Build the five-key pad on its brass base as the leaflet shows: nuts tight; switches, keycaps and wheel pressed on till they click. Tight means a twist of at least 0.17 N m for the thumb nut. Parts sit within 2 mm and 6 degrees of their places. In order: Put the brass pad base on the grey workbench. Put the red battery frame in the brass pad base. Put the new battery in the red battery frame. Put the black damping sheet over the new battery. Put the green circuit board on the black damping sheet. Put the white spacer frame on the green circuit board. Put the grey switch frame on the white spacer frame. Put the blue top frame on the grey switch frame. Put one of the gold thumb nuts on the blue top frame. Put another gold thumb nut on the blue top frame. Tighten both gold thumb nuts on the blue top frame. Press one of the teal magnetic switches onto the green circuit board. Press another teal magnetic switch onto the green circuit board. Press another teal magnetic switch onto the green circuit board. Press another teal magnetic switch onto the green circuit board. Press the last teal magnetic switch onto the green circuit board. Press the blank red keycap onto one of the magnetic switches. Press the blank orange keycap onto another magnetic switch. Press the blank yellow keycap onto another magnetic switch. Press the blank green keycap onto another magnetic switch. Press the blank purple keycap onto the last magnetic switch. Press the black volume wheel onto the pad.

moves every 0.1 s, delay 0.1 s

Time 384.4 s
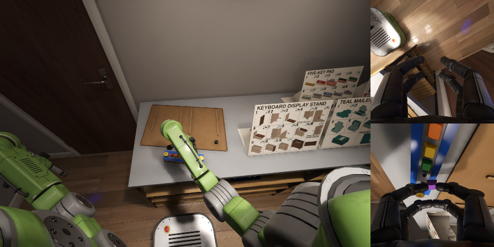C553 R509680333540591505489500599011t518486631i518514631m482506630r482494630e530639269 L358663297500600500411500545031t518523647i518477647m482476646r482523646e420622255 E494552

R501505487500518500500
R501504494499509500500
R501501498499503500500
hold
hold
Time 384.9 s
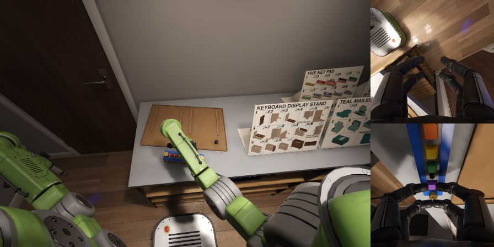C553 R509682329541591495512500599011t518486631i518514631m482506630r482494630e529632270 L358663297500600500411500545031t518523647i518477647m482476646r482523646e420622255 E494552

R501502500500499501500
R501505500
R501507500501499500500
R501507500
R500504500
